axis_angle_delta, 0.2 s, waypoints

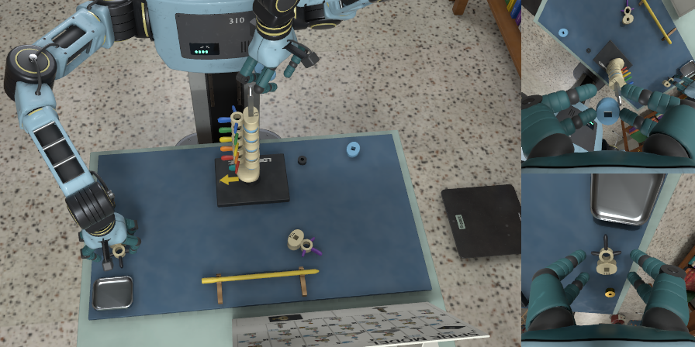R 550 -259 71, -11 -2 -99, 17 -99 0, 58, tips 19 -37 131, 19 37 131, -19 37 131, -19 -37 131. L 387 89 381, -1 1 -100, 70 -71 -1, 26, tips 19 22 108, 19 -20 108, -19 -23 108, -19 22 108. Base. Camera 1106 1 1219, -53 5 -85, 8 100 1

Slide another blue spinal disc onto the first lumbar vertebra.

right position: 0.0 0.0 0.0; thumb: 0.0 -0.1 0.0; index: 0.0 0.1 0.0; middle: 0.0 0.0 0.0; ring: 0.0 0.0 0.0
left position: 0.4 -2.9 -1.8; rotation: -0.42 -0.42 0.80 1.0; gripper: 2.6; thumb: 0.0 0.0 0.0; index: 0.0 0.0 0.0; middle: 0.0 0.2 0.0; ring: 0.0 -0.2 0.0
base: 0.0 0.0 0.0
